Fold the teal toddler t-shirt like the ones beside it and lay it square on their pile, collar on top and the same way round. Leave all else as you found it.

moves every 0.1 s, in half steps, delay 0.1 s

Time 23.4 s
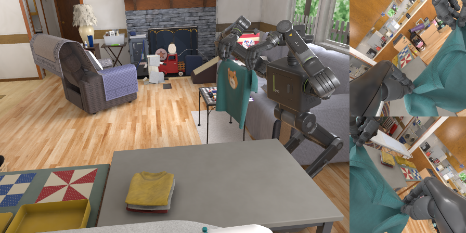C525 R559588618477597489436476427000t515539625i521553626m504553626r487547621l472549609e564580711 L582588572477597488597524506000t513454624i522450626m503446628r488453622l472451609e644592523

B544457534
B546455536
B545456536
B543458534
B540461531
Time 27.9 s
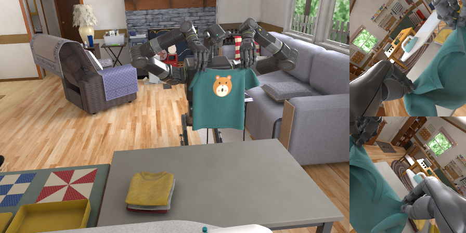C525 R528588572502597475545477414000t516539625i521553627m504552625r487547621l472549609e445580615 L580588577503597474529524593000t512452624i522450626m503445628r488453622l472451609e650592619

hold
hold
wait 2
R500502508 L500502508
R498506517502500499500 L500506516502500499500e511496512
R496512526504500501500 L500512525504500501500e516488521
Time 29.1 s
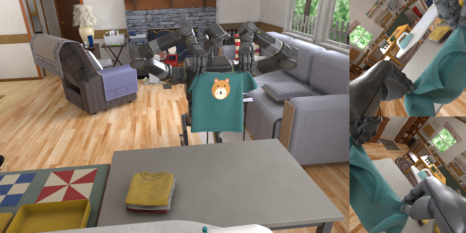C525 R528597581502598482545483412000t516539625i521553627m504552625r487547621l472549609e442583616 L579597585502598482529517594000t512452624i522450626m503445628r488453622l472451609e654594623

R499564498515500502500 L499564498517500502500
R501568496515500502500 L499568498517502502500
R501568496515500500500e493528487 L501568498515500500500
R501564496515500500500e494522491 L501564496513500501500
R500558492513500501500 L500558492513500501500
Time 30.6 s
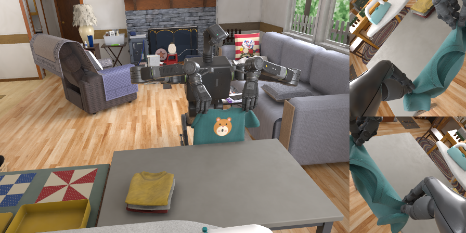C525 R530641557499599515545514412000t516539625i521553626m504552625r487547621l472549609e447604600 L582641561499599515530486594000t512452624i522450626m503445628r488453622l472451609e653619614

R505538447508500500500 L503538448508500500500
R503538450509500502500 L503538450509500502500
R505540449509500502500 L505540449509500502500
R505540449508500500500 L505540447508500500500
R503538450508500500500 L505538447508500500500
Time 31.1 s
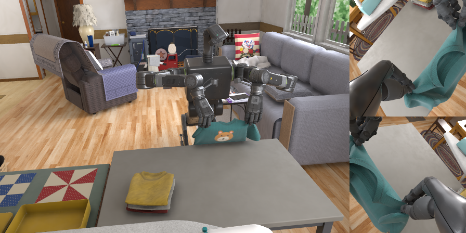C525 R531653542498597525545523414000t516539625i521553626m504552625r487547621l472549609e456609594 L583653546498597525530477593000t512452624i522450626m503445628r488453622l472451609e645624608

R502534452509500502500 L504534453509500502500t508464480
R503530456509500502500 L503530458509500502500
R505524464506502500500 L503524464506500500500
R503518470504502501500 L503518470504498499500
R501514481504500501500 L501512481502498499500
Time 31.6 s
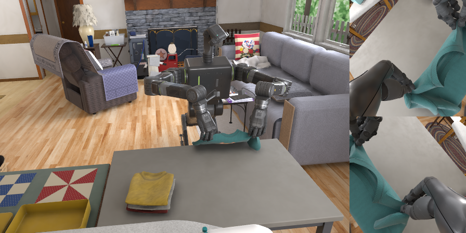C525 R532662530497595533545530416000t516539625i521553626m504552625r487547621l472549609e467614589 L584662534497594533530470590000t512452624i522450625m503445629r488453622l472451609e636627603

R501508489 L501508489502500499500
R501502496 L501502496
R500498500
hold
hold
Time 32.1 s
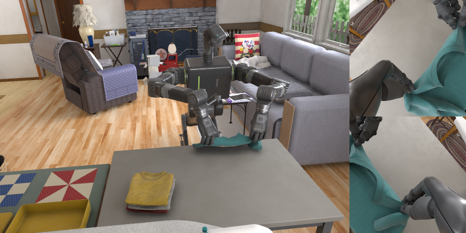C525 R532663527497594534545532416000t516539625i521553626m504551625r487547621l472549609e469615589 L584663532498594534530468590000t512451624i522450625m503445629r488453622l472451609e634627602

L501498502
hold
hold
hold
hold
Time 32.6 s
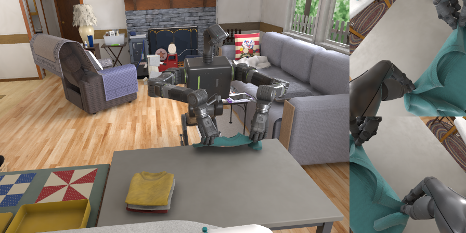C525 R532663527497594534545532416000t516539625i521553626m504551625r487547621l472549609e469615589 L584663532498594534530468590000t512451624i522451625m503445629r488453622l472451609e634627602

hold
hold
hold
hold
hold
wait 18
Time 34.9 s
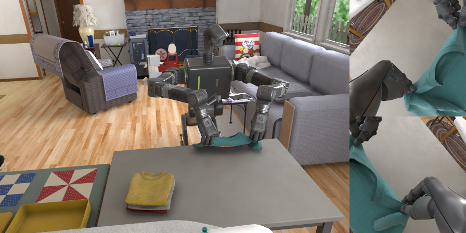C525 R532663527497594534545532416000t516539625i521553626m504551625r487547621l472549609e469615589 L584663532498594534530468590000t512451623i522453624m503444629r488453622l472451609e634627602

hold
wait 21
B502500500
B509500500
B519500500
B529500501
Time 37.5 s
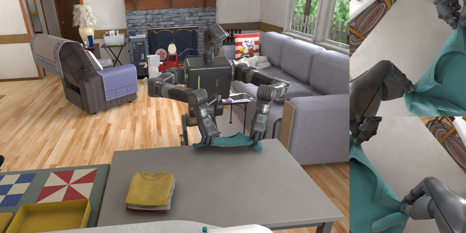C525 R533663524497594534545531416000t516539625i521553626m504551625r487547621l472549609e469615585 L585663529498594534530469590000t512451623i522453624m503444629r488453622l472451609e634627598

B537500501
B544500500
B550500500
B553500501
B553500501
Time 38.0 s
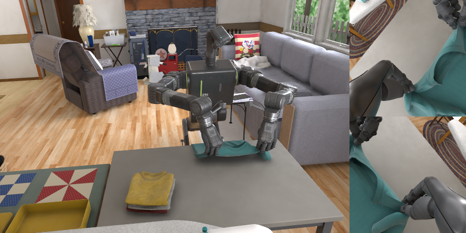C525 R535663499497594534545532416000t516539625i521553626m504551625r487547621l472549609e472615560 L587663503497594534530468590000t512450623i522453624m503444629r488453622l472451609e637627574

B551500500
B547500500
B542500501
B534500501
B525500500
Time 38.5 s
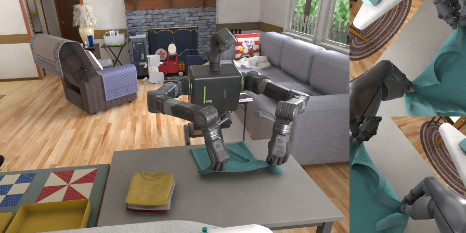C525 R538664474497594534545532417000t516539625i521553626m504551625r487547621l472549609e474615536 L590664479497594534529468590000t512449623i521456624m503444629r488453622l472451609e640627550

B515500500
hold
hold
hold
hold
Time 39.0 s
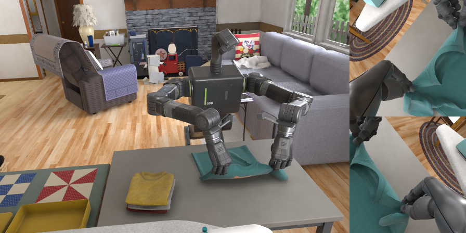C525 R538663472497594534545531416000t516539625i521553626m504551625r487547621l472549609e474615532 L590663476497594534529469590000t512449623i521456624m503444629r488453622l472451609e640627547

hold
hold
hold
hold
hold
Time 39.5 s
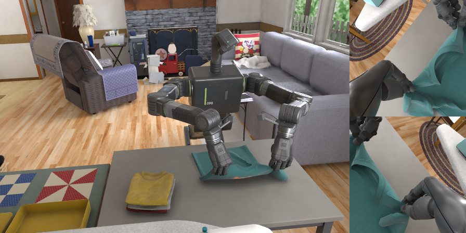C525 R538663471497594534545532417000t516539625i521553626m504551625r487547621l472549609e474615532 L590663476497594534529468590000t512449623i521456624m503444629r488453622l472451609e640627546

hold
hold
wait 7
R500504500502502501500 L500506500502498499500
R501514496502504501500 L501514496504496499500
R501526489505506503500 L501524489506494498500
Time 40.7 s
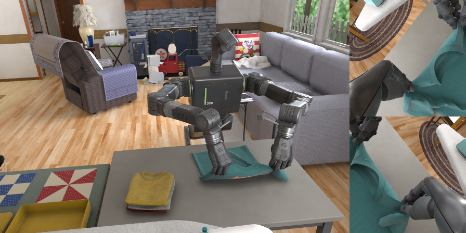C525 R538664471496594535544533417000t516539625i521553626m504551625r487547621l472549609e476616532 L590664475497594535528467590000t512449623i521456624m503444629r488453622l472451609e639627546

R501532487507508504500 L501532487508494498500
R501534487507508504500 L500536485507492496500
R500534485507508504500 L500534485507492496500
R500534485507508504500 L501532487508492498500
R501532487507508504500 L501532487508492498500
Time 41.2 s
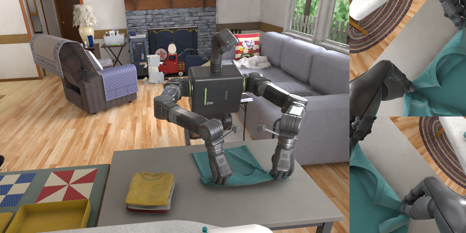C525 R538674467496591542537540416000t516539625i521553626m504551625r487547621l472549609e484620530 L590674471497591542521460589000t512449623i521456624m503444629r488453622l472451609e631630543

R502526491505508505500 L501526489505494497500
R501518496503506503500 L500518494503496497500
L500508500
R499500502
hold
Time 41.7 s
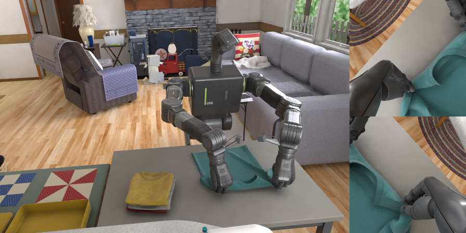C525 R539679465496589545532544416000t516539625i521553626m504551625r487547621l472549609e489623529 L590679469496589545517456588000t512449623i521456624m503444629r488453622l472451609e626631542

hold
L501498502
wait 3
Rt504540478 Lt508467481i497517491
Rt503530485i499483493m500496497r499505501l499504501 Lt507478488i498509495m502513492r499495500l499496501
Rt500507495i500500498m500507500r499514502l499512501 Lt504504499i500492501m501497498r500490500l499489501
Rt498487499i498512500m500515501r500523502l500518500 Lt503520501i500481502m501489497r500480500l499481501
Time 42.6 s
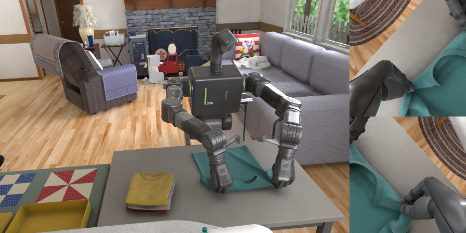C525 R539679464496589545532544416000t517542625i526553626m504551624r487550622l471552610e490623529 L591679469496589545517456588000t513448622i523456623m502442629r487450622l471448610e626631542

Rt498481500i495514499m500517501r500516499l501518499 Lt502529502i499477502m501488498r500485500l501482500
Rt500480501i497516498m500513500r501510499l501511499 Lt504532503m501490497r501491499l502489499
Rt500492500i499508499m500505500r501503499 Lt502515502i499490501m501497499r500495500
Rt500499500i500503500 Lt500503500i499496500
hold
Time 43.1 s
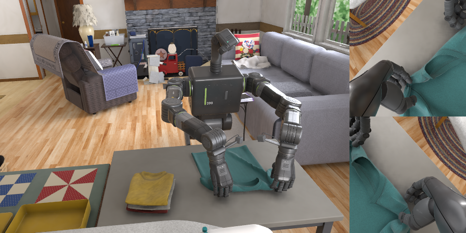C525 R539679464496589545532544416032t515523624i521570625m504570625r488570622l472571609e490623529 L591679469496589545517456588032t515478624i521432625m504429625r488432622l473429609e626631542

Lt500498500m500501500r500499500
hold
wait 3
R501494504496500499500t500494500i500506500m500506500r500506500l500507500 L499494502496500499500t500505500i500494500m500495500r500494500l500494500
R501492504492498500500t500490500i500510500m500510500r500510500l501509500 L497490503491500498500t500510500i500490500m500490500r500490500l500490500
R502486506484496500500i500508500m500508500l501508500 L495486503485502498500l500491500
